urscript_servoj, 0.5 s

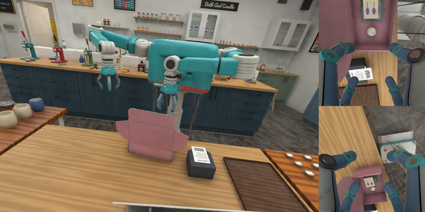R joints 61 96 -65 134 -86 77 107, 310 -369 1116, 0 0 -100, -59 81 1, 66, tips 0 -40 123, 39 0 123, 0 40 123, -40 0 123. L joints 86 22 -77 101 -93 85 -37, 357 -8 1088, 0 0 -100, -67 -74 0, 74, tips 0 44 125, 43 0 125, 0 -43 124, -43 0 125. Torso joints 605. Base. Camera 1019 99 1387, -89 -20 -41, -26 96 9
servoj([1.0560, 1.6834, -1.1313, 2.3469, -1.5006, 1.3427, 1.8634]) # right
rq_move(121) # right
set_thumb([0.000, -0.040, 0.123]) # right
set_index([0.039, 0.000, 0.123]) # right
set_middle([0.000, 0.040, 0.123]) # right
set_ring([-0.040, 0.000, 0.123]) # right
servoj([1.5021, 0.3901, -1.3523, 1.7649, -1.6271, 1.4917, -0.6404]) # left
rq_move(106) # left
set_thumb([0.000, 0.044, 0.125]) # left
set_index([0.043, 0.000, 0.125]) # left
set_middle([0.000, -0.043, 0.124]) # left
set_ring([-0.043, 0.000, 0.125]) # left
set_torso([0.605])
set_base([0.000, 0.000, 0.0000])

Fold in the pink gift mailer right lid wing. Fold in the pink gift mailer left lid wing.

set_thumb([0.000, -0.039, 0.123]) # right
set_middle([0.000, 0.039, 0.123]) # right
set_ring([-0.039, 0.000, 0.123]) # right
rq_move(0) # left
set_thumb([0.000, 0.072, 0.123]) # left
set_index([0.072, 0.000, 0.123]) # left
set_middle([0.000, -0.072, 0.123]) # left
set_ring([-0.072, 0.000, 0.124]) # left
set_base([0.000, 0.000, -0.0003])
